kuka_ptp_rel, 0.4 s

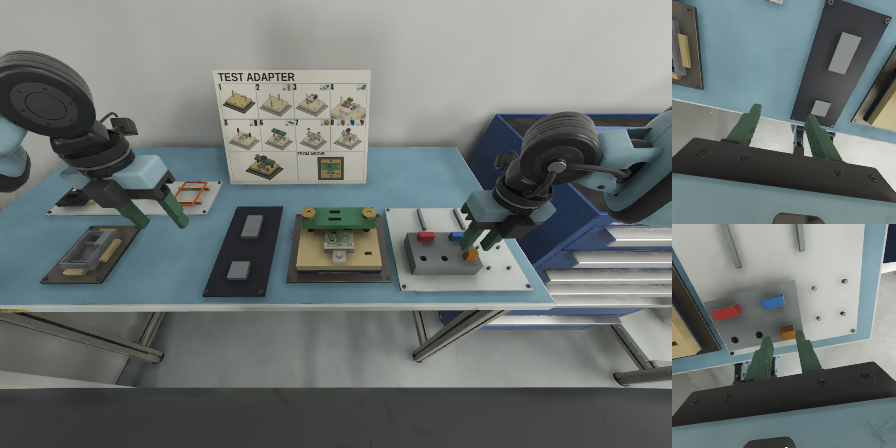R joints 131 59 -104 118 -85 84 57, 444 -277 944, 1 0 -100, 2 -100 0, 32. L joints 122 62 -83 113 96 -99 -128, 454 313 1003, 0 0 -100, 1 -100 0, 62. Torso joints 406. Base. Head 0 50. Camera 190 -1 1307, 64 0 -77, 0 -100 0

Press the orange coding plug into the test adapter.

R: PTP_REL {A1 -0.38, A2 1.19, A3 -0.19, A4 0.61, A5 -0.59, A6 -0.27, A7 -0.87}
L: PTP_REL {A1 0.06, A2 -0.04, A3 0.02, A4 0.15, A5 0.03, A6 -0.05, A7 0.19}
